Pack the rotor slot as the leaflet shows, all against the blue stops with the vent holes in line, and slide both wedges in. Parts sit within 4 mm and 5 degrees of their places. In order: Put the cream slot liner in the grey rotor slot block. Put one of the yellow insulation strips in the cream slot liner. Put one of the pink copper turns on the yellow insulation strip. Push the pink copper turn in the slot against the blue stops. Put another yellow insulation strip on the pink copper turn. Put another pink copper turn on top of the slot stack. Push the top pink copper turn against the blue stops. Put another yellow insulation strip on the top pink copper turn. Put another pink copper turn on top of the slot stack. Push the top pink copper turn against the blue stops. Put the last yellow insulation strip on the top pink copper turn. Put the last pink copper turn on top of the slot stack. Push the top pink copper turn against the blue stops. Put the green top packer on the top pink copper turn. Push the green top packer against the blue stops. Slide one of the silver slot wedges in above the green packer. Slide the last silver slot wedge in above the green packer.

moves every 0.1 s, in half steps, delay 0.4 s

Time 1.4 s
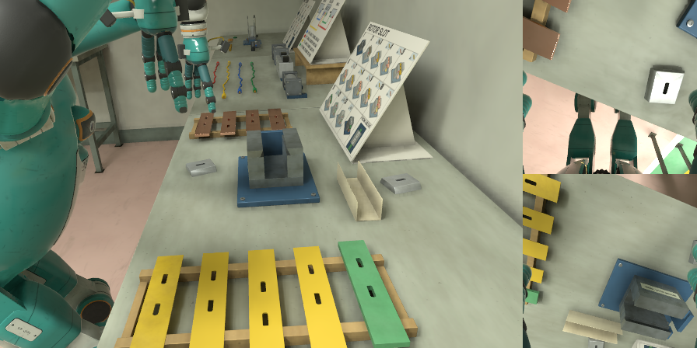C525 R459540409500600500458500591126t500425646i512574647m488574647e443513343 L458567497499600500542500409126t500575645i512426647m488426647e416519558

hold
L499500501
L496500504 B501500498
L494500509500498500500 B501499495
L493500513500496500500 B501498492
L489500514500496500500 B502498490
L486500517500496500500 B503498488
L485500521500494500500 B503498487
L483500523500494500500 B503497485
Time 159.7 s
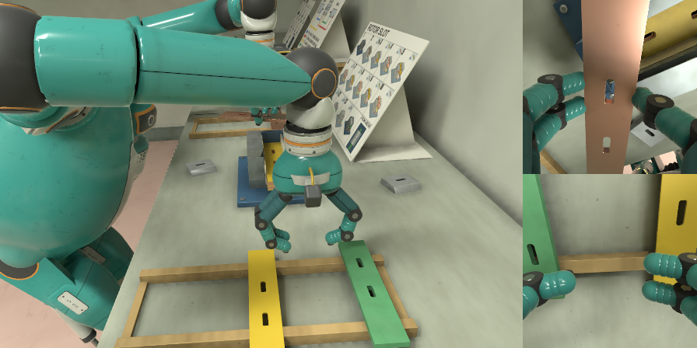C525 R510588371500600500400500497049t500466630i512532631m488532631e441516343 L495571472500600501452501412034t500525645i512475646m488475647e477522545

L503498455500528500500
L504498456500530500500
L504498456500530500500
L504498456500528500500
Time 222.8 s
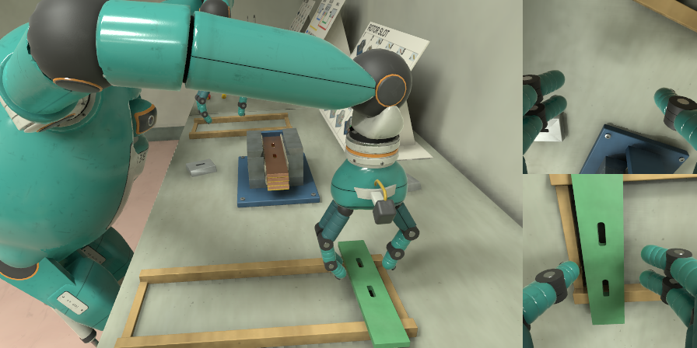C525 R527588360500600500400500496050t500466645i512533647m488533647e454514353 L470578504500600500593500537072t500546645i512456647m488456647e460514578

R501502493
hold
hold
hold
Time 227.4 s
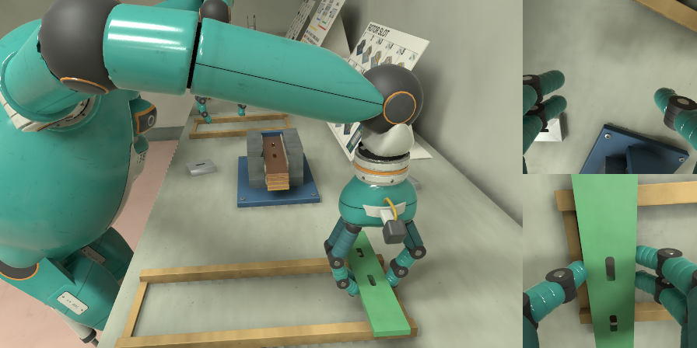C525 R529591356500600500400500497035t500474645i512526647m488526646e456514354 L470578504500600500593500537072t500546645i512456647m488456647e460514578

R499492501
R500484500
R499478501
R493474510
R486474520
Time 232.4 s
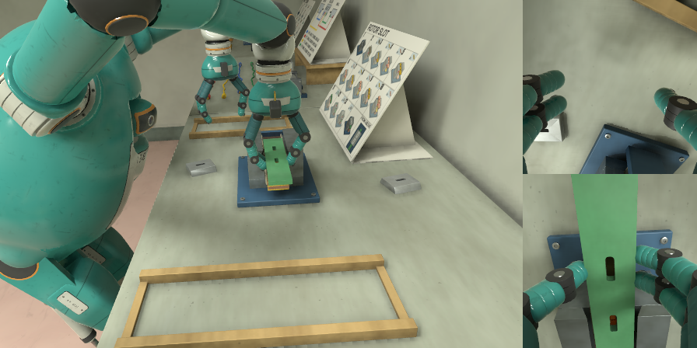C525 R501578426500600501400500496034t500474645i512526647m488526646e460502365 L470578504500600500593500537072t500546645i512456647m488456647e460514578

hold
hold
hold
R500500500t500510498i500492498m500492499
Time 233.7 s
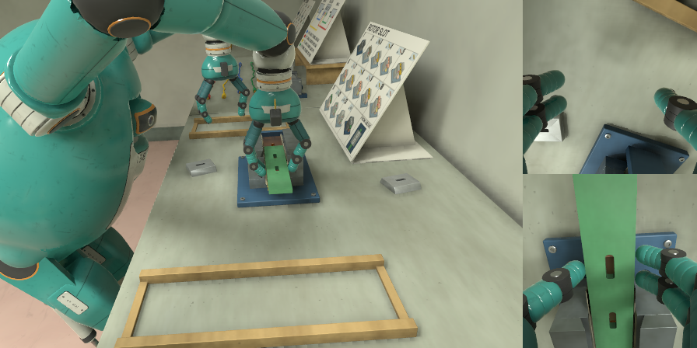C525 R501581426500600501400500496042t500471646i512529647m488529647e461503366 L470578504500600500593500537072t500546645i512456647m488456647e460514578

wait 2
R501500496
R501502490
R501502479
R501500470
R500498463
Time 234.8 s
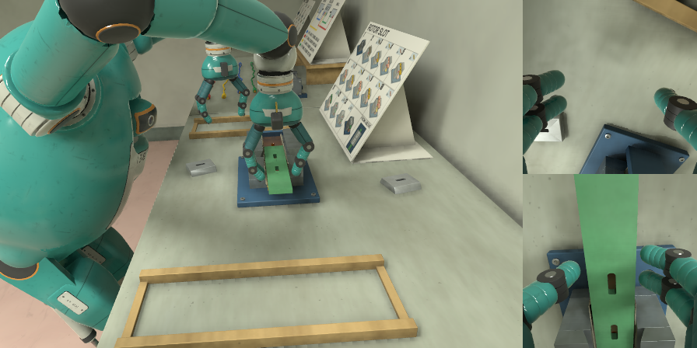C525 R501581420500600501400500496048t500467646i512532647m488532647e458504361 L470578504500600500593500537072t500546645i512456647m488456647e460514578

R500500455
R500498452
R501498453497500500500
R503500458
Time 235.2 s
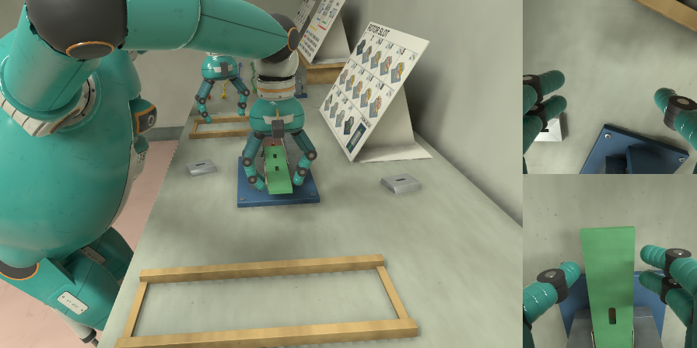C525 R501581410500600501400500496048t500467646i512532647m488532647e453507355 L470578504500600500593500537072t500546645i512456647m488456647e460514578

R505500460
R517500474
R528498489
R534500497
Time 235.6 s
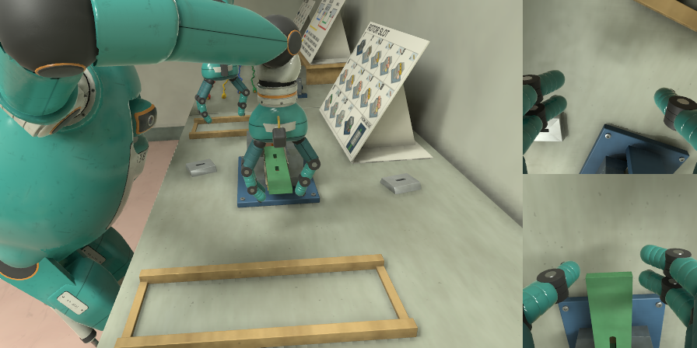C525 R501581401500600500400500496048t500467646i512532647m488532647e449509351 L470578504500600500593500537072t500546645i512456647m488456647e460514578

R534500503e521498515
R523500508e518500513
R510502515e514498511
R503500520e509490511
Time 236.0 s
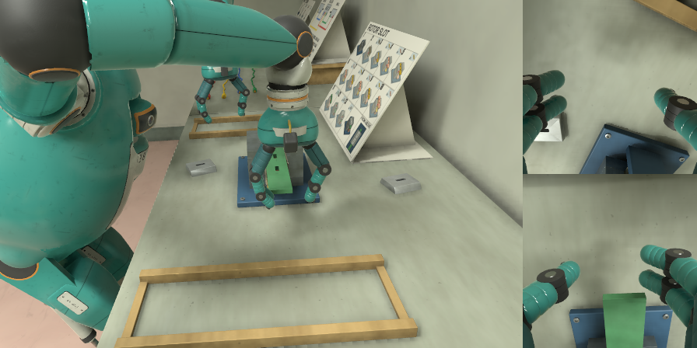C525 R507581397500600500400500496048t500467646i512532647m488532647e449509351 L470578504500600500593500537072t500546645i512456647m488456647e460514578

R499500521e507492510
R499498521
R497500523
R499500521
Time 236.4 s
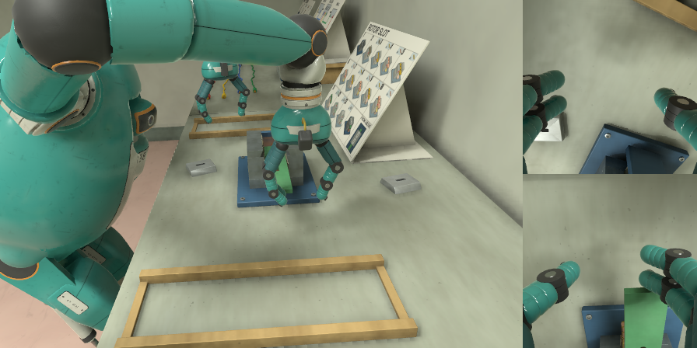C525 R510581399500600500400500496049t500467646i512532647m488532647e452509353 L470578504500600500593500537072t500546645i512456647m488456647e460513578

R497500520
R497500520m500501500
R500498520
R503500520
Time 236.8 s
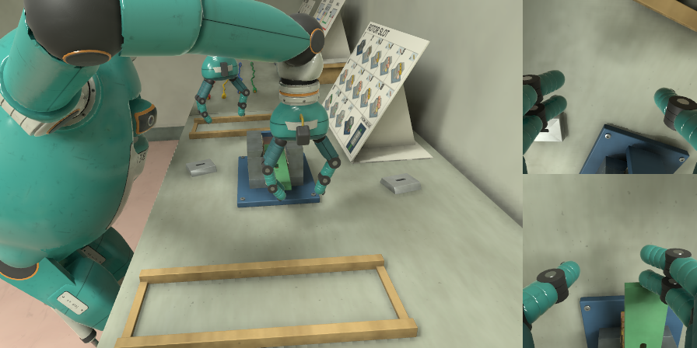C525 R509581404500600500400500496048t500467646i512532647m488532647e454507356 L470578504500600500593500537072t500546645i512456647m488456647e460514578

R503500520
R500500520
R497500520
R497500520
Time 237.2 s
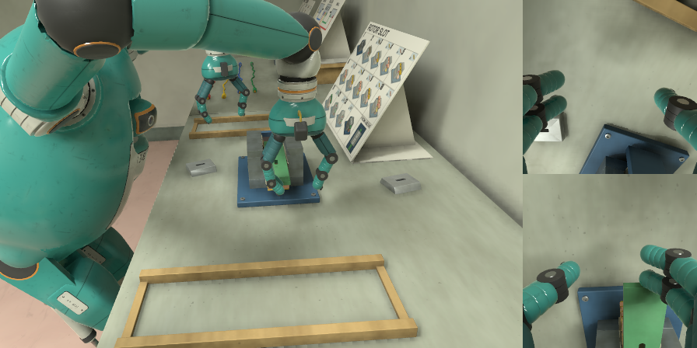C525 R509581408500600500400500496049t500467646i512532647m488532647e456506358 L470578504500600500593500537072t500546645i512456647m488456647e460514578

R500500520
R500500520
R500500520
R500500517
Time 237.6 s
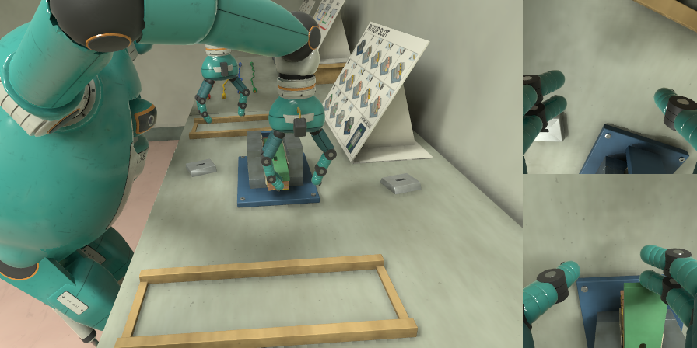C525 R509581412500600500400500496049t500467646i512532647m488533647e458505360 L470578504500600500593500537072t500546645i512456647m488456647e460514578

R500500514
R499500513
R500500511
R500500508
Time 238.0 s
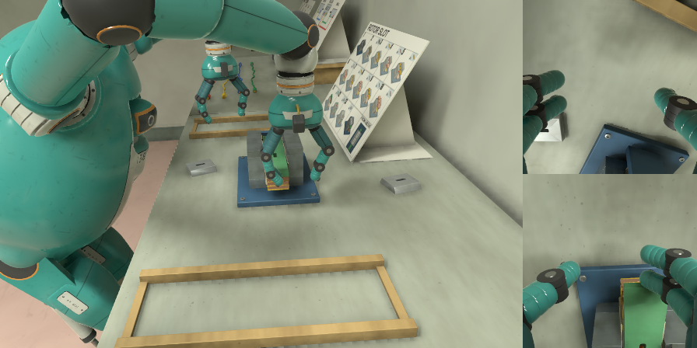C525 R509581416500600500400500496049t500467646i512532647m488533647e460504363 L470578504500600500593500537072t500546645i512456647m488456647e460514578

R501500507
hold
R500502503
hold
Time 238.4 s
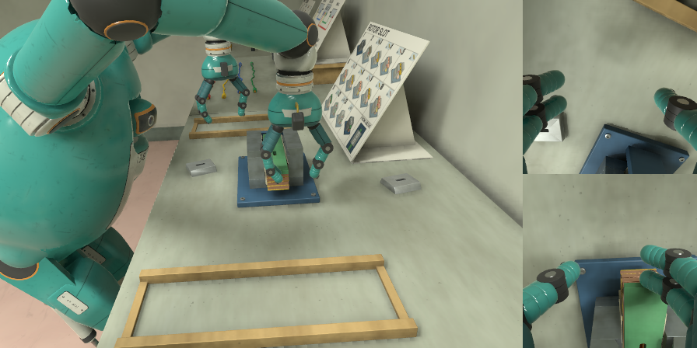C525 R509581419500600500400500496049t500467646i512532647m488533647e461503365 L470578504500600500593500537072t500546645i512456647m488456647e460514578

hold
hold
hold
hold
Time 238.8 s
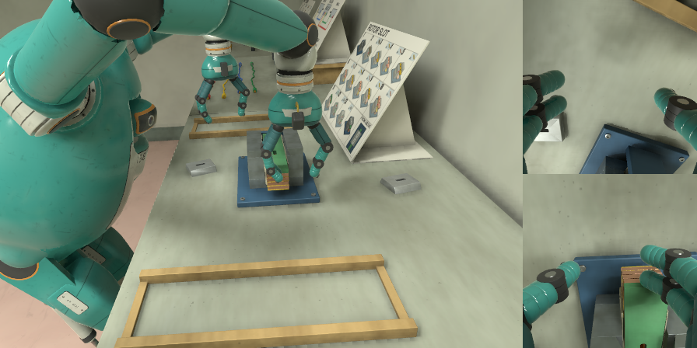C525 R509581420500600500400500496049t500467646i512532647m488533647e461503366 L470578504500600500593500537072t500546645i512456647m488456647e460514578

R500500503
R500500506
Re503504500
R500498503
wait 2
R500500500
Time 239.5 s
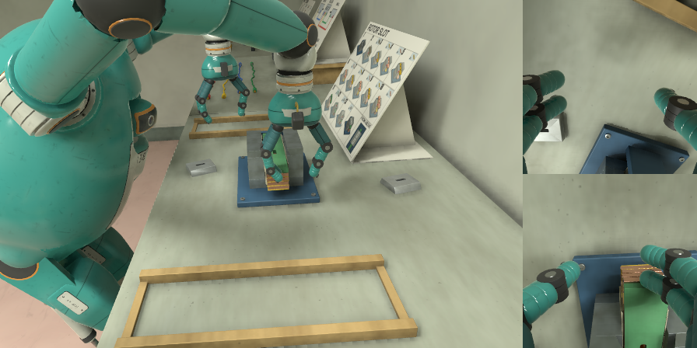C525 R509581420500600500400500496049t500467646i512532647m488533647e462503366 L470578504500600500593500537072t500546645i512456647m488456647e460514578

R500500497
R500500492
R500502489m500499500
R501508490
R503516494m500499500
R504520499m500501500
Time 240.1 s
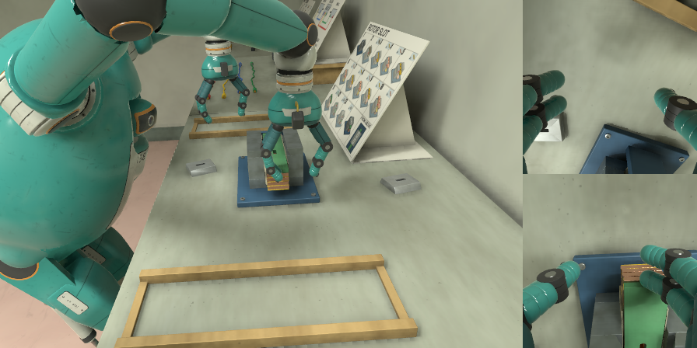C525 R509581420500600500400500496049t500467646i512532647m488533647e462503366 L470578504500600500593500537072t500546645i512456647m488456647e460514578

R504520501m500501500
R503520503
R503516503
R500510503
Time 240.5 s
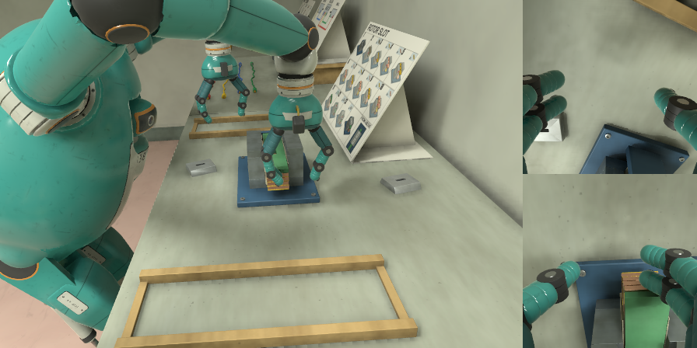C525 R509583418500600500400500496049t500467646i512532647m488532647e461504365 L470578504500600500593500537072t500546645i512456647m488456647e460514578

R501504504
R500500506
R500500506
R500500506
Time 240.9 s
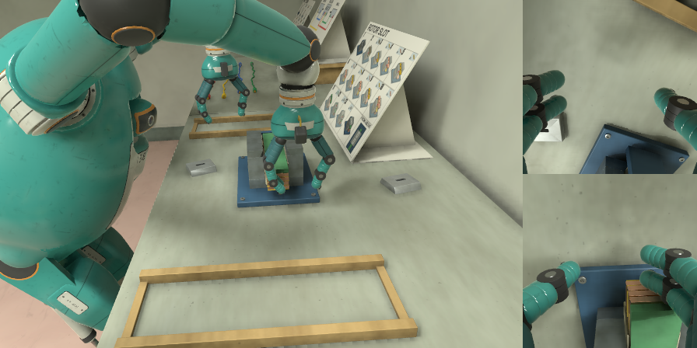C525 R510587419500600500400500496049t500467646i512532647m488533647e463505366 L470578504500600500593500537072t500546645i512456647m488456647e460514578

hold
hold
R500500506m500499500
hold
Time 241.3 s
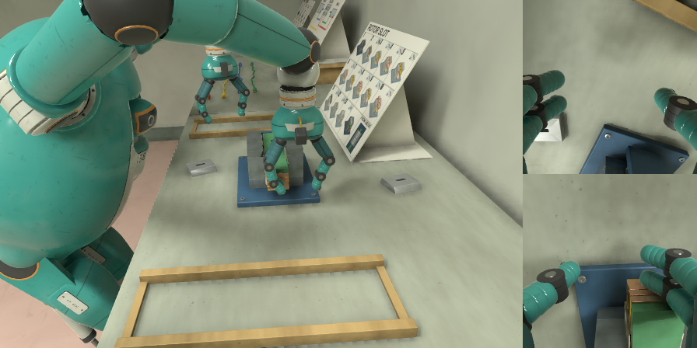C525 R510587420500600500400500496049t500467646i512532647m488533647e463505367 L470578504500600500593500537072t500546645i512456647m488456647e460514578

R500500503
hold
hold
R500498500
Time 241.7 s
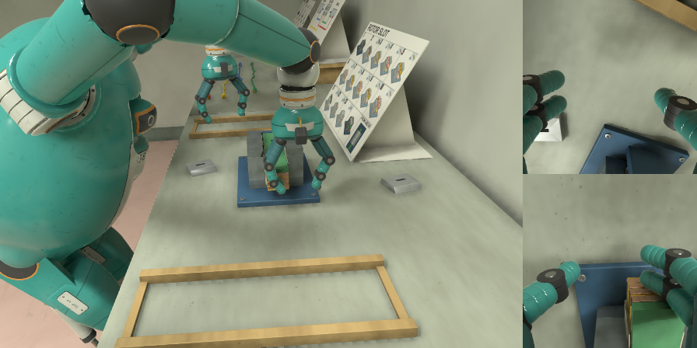C525 R510588420500600500400500496049t500467646i512532647m488533647e464505367 L470578504500600500593500537072t500546645i512456647m488456647e460514578

R500496497
R500494489
R500490483t500496500i500504500m500504500
R503488477t500488500i500512500m500512500
R504486476
R508478477500498500500
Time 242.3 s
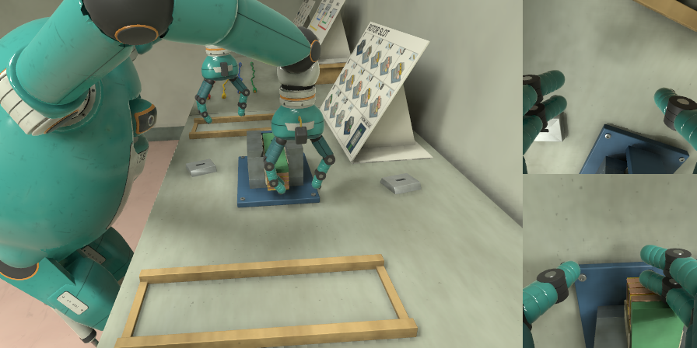C525 R510587420500600500400500496049t500467646i512532647m488532647e463505367 L470578504500600500593500537072t500546645i512456647m488456647e460514578

R513472479500494500500
R515468482500494500500e494504492
R515468484500494500500
R515468484500494500500
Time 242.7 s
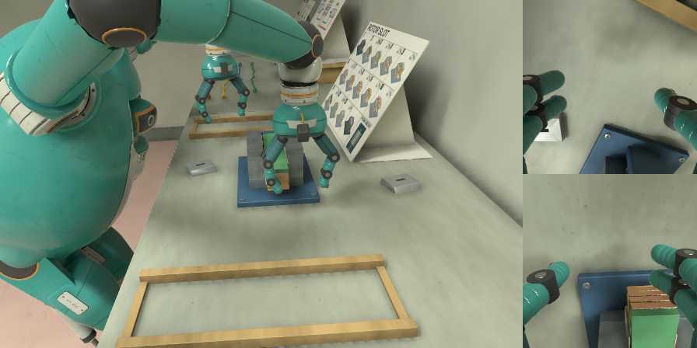C525 R511584415500600500400500496069t500457646i512542647m488542647e461505364 L470578504500600500593500537072t500546645i512456647m488456647e460514578

R517466486500494500500
R515466484500494500500
R514466486500494500500
R514468489500494500500
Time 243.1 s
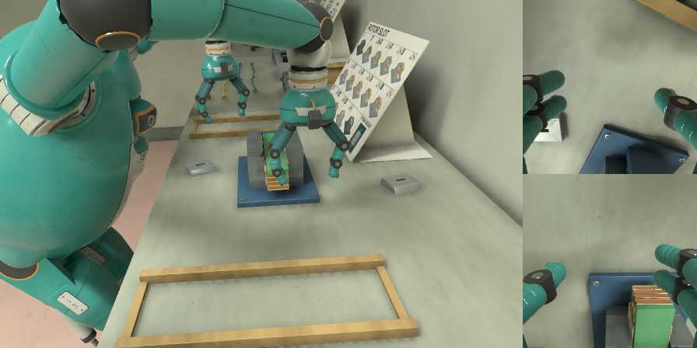C525 R514577411500600500400500491072t500455646i512544647m488544647e459505362 L470578504500600500593500537072t500546645i512456647m488456647e460514578

R513474490500494500500
R510482493
R504490496
R503494497
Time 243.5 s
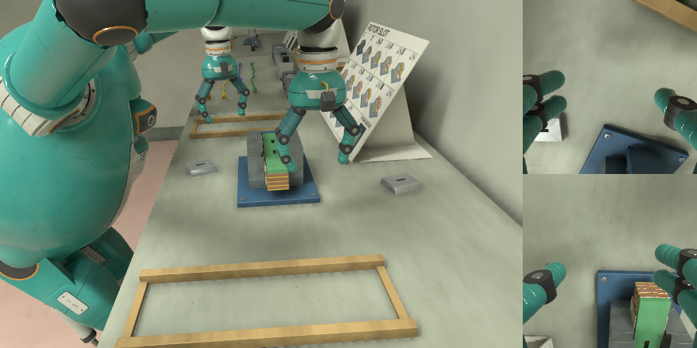C525 R517570408500600501401500487072t500455646i512544647m488544647e458504362 L470578504500600500593500537072t500546645i512456647m488456647e460514578

R501498499
hold
hold
hold
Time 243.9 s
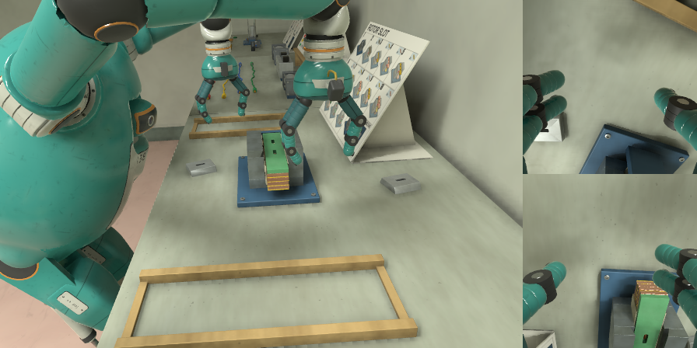C525 R519566407500600501401500485072t500455646i512544647m488544647e458503362 L470578504500600500593500537072t500546645i512456647m488456647e460514578

R500498497499500499500
R501494490
R504488482500502497500
R507484473501506496500
R507482465501506496500
R507478459501506496500
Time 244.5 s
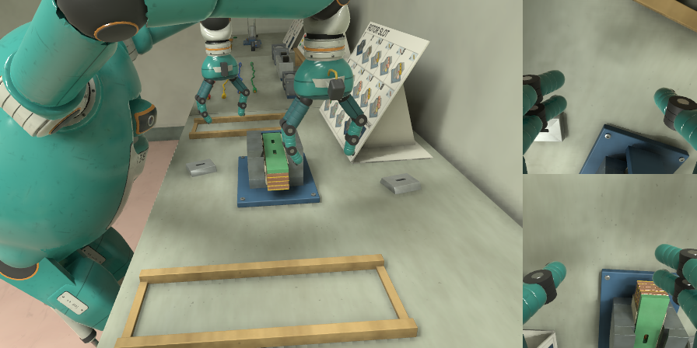C525 R519566406500600500401500485072t500455646i512544647m488544647e458503362 L470578504500600500593500537072t500546645i512456647m488456647e460514578

R507474453501508493500e474496480
R505474446503510491500e470498476
R502472441504510493500e470504473
R501474436506510494500e469510472
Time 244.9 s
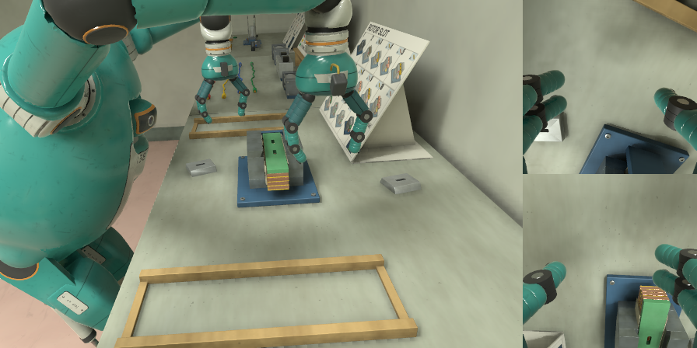C525 R521562400503600501401503488072t500455646i512544647m488544647e455504359 L470578504500600500593500537072t500546645i512456647m488456647e460514578

R500478432507512493500e467514470
R497482429507512493500e467522468
R494484429510512493500e469528466
R493492431511510494500e470532468
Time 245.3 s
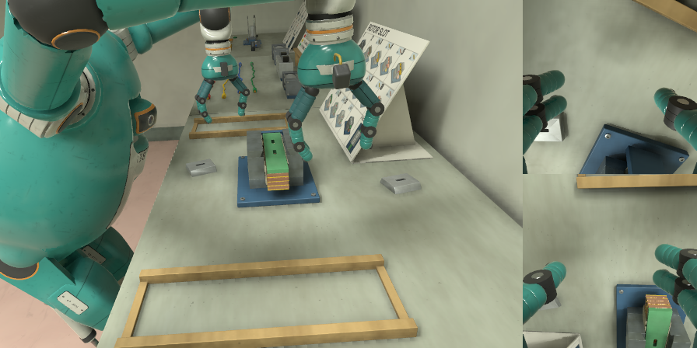C525 R522556388509600503401509496072t500455646i512544647m488544647e448504353 L470578504500600500593500537072t500546645i512456647m488456647e460513578

R491502435513510496500
R491512441516508496500
R493520448517506497500e483554472
R496530456518504498500e490562476
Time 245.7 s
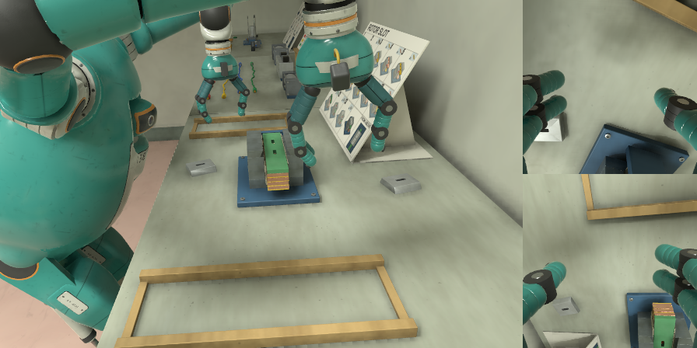C525 R521553374514599509401514504072t500455646i512544647m488544647e443508347 L470578504500600500593500537072t500546645i512456647m488456647e460513578

R500538469523500500500e501564482
R503548480524496501500e506572486
R508552494521494501500e518572493
R516558513521492501500e525570500 Le501502499
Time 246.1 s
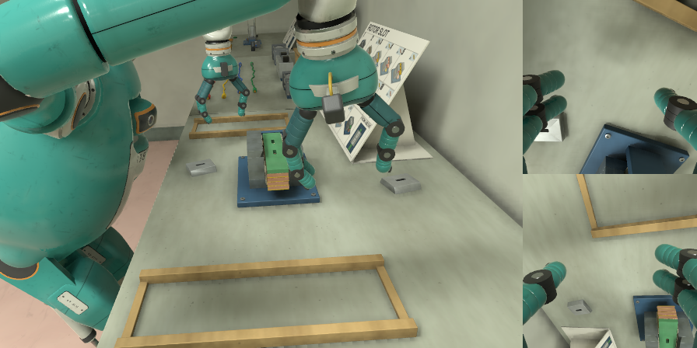C525 R520555362518597519402516512072t500455646i512544647m488544647e438518341 L470578504500600500593500537072t500546645i512456647m488456647e460514578

R521560530523488503500e537570508
R527556544523484503500e545568517
R533554555518482504500e551562525
R539550566516482504500e558552532
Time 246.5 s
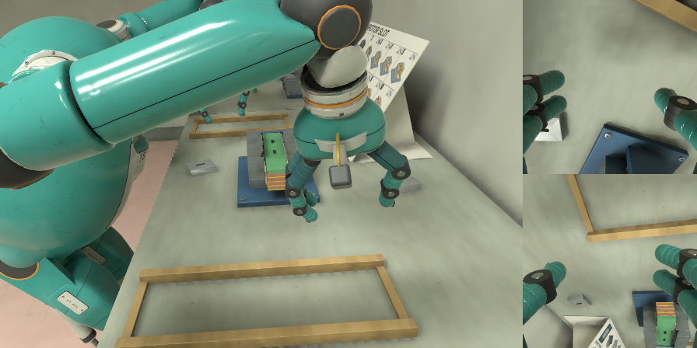C525 R520564357517592535402513512072t500455646i512544647m488544647e439533338 L470578504501600500593500537072t500546645i512456647m488456647e460513578

R543546573510484504500e562548539
R546538576507486504500
R549532576503488506500
R550526577496490507500
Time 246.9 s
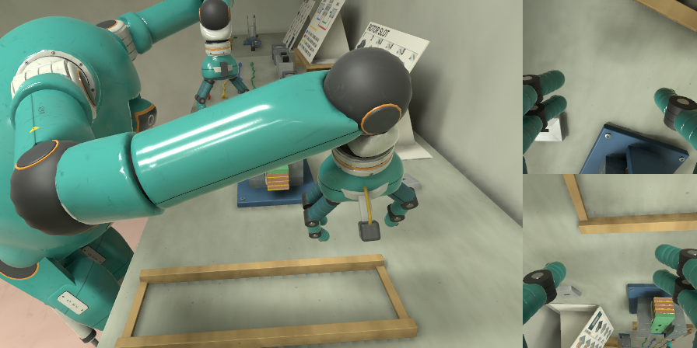C525 R526576367510585551400509503072t500455646i512544647m488544647e449548341 L470578504500600500593500537072t500546645i512456647m488456647e460514578

R550520577492492506500
R550512577487494504500
R547504575484494504500
R544498575483494503500
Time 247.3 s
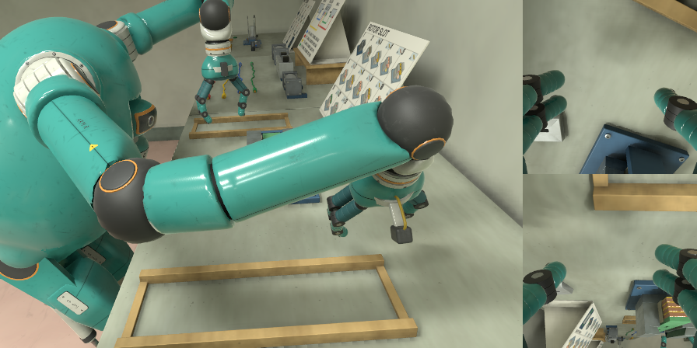C525 R535585383500582557400505492072t500455646i512544647m488544647e463556351 L470578504500600500593500537072t500546645i512456647m488456647e460514578

R540492573480494500500
R537488570479494499500
R534484568477494497500
R531482568477494497500
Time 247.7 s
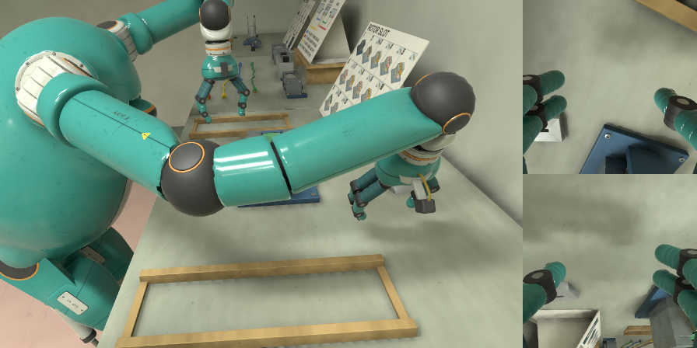C525 R546588400493587549401500486072t500455646i512544647m488544647e478556365 L470578504500600500593500537072t500546645i512456647m488456647e460514578

R527482566479494496500
R524482561477494494500
R522482555479494493500e520464559
R519482549479494493500e516464555
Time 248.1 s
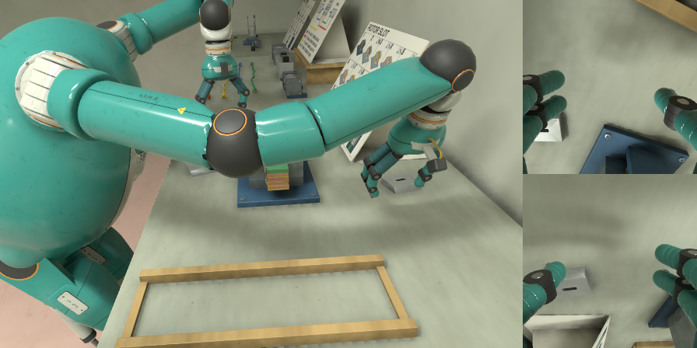C525 R554586415491593535402497481072t500455646i512544647m488544647e488550380 L470578504500600500593500537072t500546645i512456647m488456647e460514578

R516482544482494493500
R513484538484494493500
R511480531484496493500
R509484525487496493500
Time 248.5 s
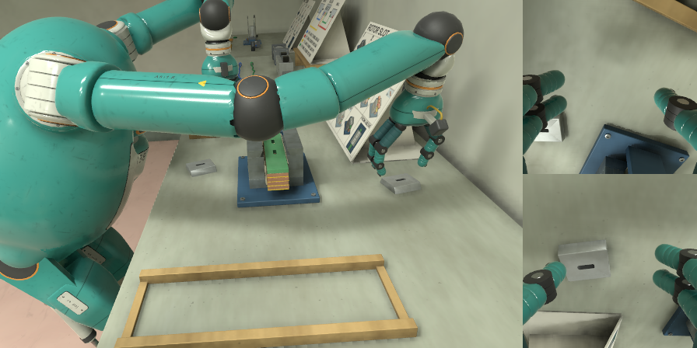C525 R559582428493598519403497477072t500455646i512544647m488544647e494543395 L470578504500600500593500537072t500546645i512456647m488456647e460514578

R507488518491498494500
R504492513494498497500
R503494508496498499500
hold
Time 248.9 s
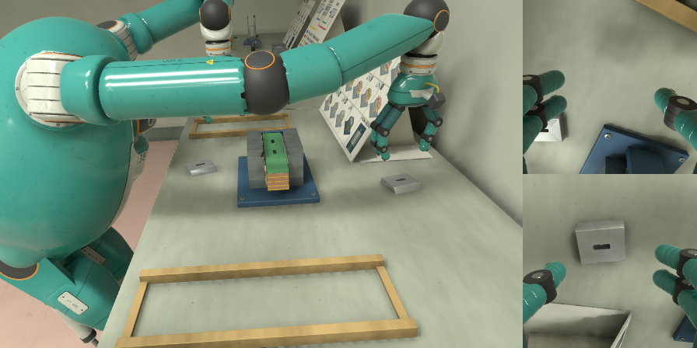C525 R562578437498600504404499473072t500455646i512544647m488544647e496537407 L470578504500600500593500537072t500546645i512456647m488456647e460514578

hold
hold
R500506497
R500510500
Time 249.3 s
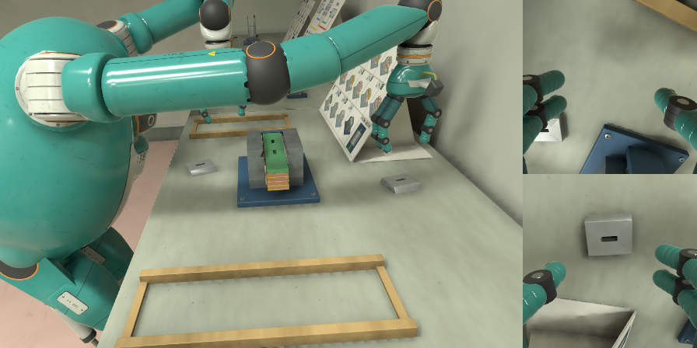C525 R563576439500600500404500472072t500455646i512544647m488544647e497535410 L470578504500600500593500537072t500546645i512456647m488456647e460514578

R500518500
R500524500
R500530500
R500534500
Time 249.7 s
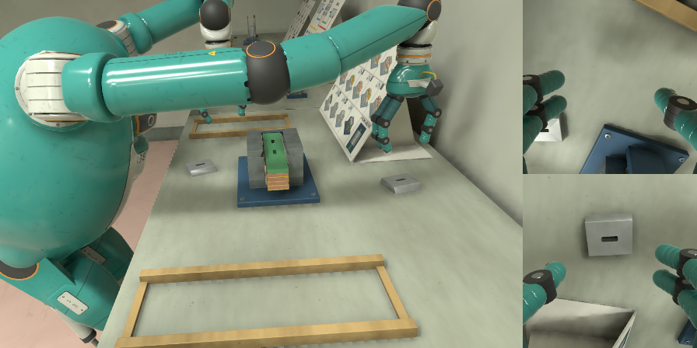C525 R563577439500600500404500472072t500455646i512544647m488544647e497535410 L470578504500600500593500537072t500546645i512456647m488456647e460514578

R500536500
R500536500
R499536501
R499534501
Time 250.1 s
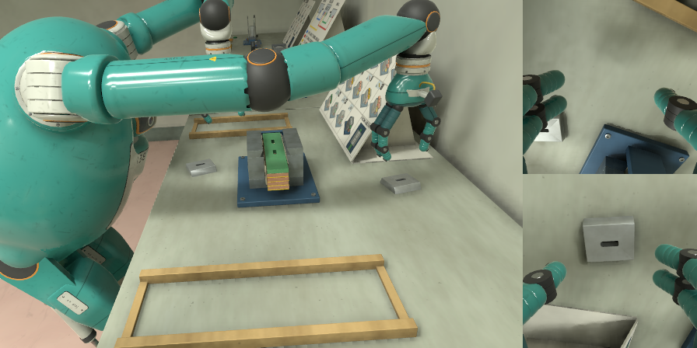C525 R563582439500600500404500472072t500455646i512544647m488544647e497540408 L470578504500600500593500537072t500546645i512456647m488456647e460514578

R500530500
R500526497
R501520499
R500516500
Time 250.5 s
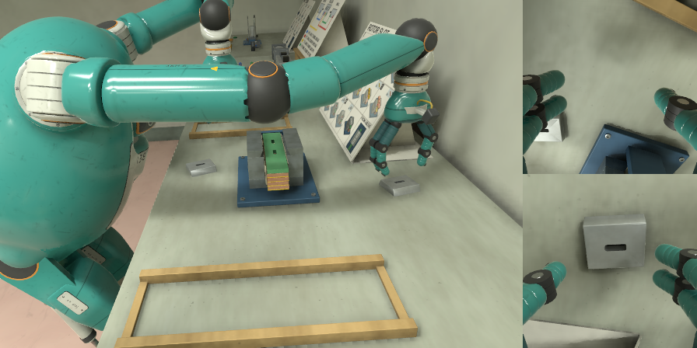C525 R563589439500600500404500472072t500455646i512544647m488544647e496543408 L470578504500600500593500537072t500546645i512456647m488456647e460514578

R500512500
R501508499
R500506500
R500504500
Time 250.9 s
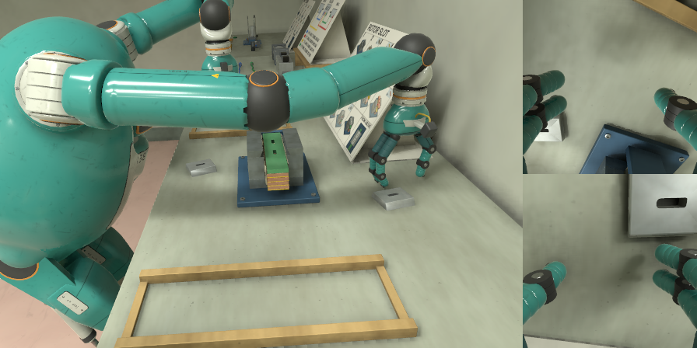C525 R563595439500600500404500472072t500455646i512544647m488544647e496546407 L470578504500600500593500537072t500546645i512456647m488456647e460514578

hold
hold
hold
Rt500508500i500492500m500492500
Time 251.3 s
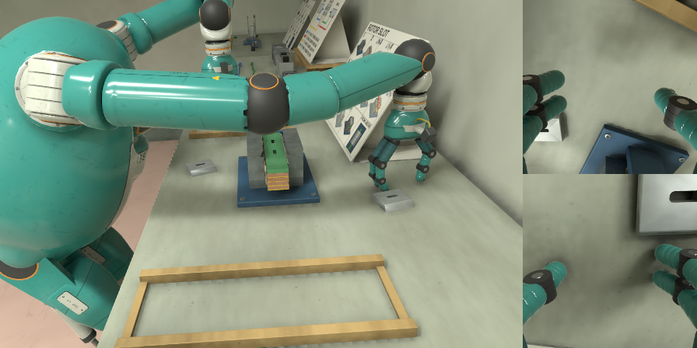C525 R563597439500600500404500472072t500455646i512544647m488544647e496547407 L470578504500600500593500537072t500546645i512456647m488456647e460514578

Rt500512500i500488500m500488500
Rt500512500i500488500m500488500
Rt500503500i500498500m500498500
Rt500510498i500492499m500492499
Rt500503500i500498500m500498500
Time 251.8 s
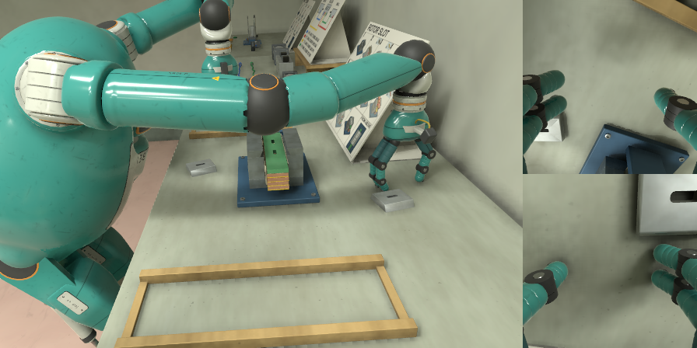C525 R563597439500600500404500472065t500458646i512541647m488541647e496547407 L470578504500600500593500537072t500546645i512456647m488456647e460514578

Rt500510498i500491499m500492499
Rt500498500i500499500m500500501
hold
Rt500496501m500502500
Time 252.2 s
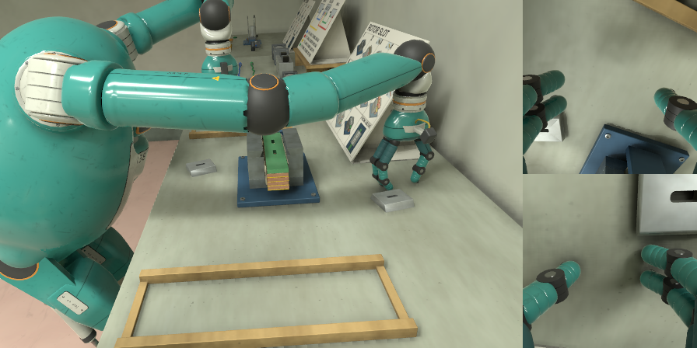C525 R563597439500600500404500472045t500469645i512532646m488531646e496547407 L470578504500600500593500537072t500546645i512456647m488456647e460514578

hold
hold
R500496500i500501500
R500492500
